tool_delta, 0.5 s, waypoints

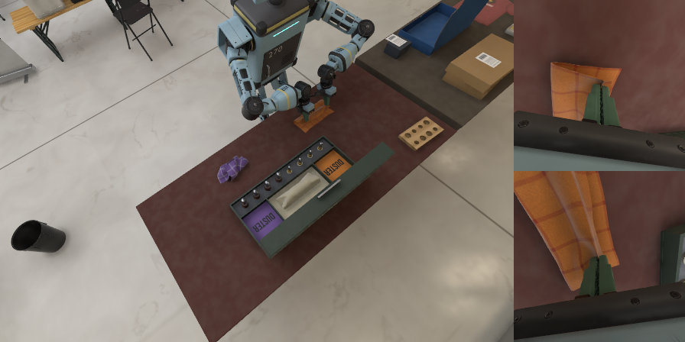R 192 1182 934, 16 96 -21, 58 -26 -77, 2. L 328 1183 1045, 15 97 -21, 58 -26 -77, 2. Base. Camera 2036, -8 89 45, 100 9 0

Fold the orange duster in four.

R499499499481500500498 L501498499481501499498 B500500500
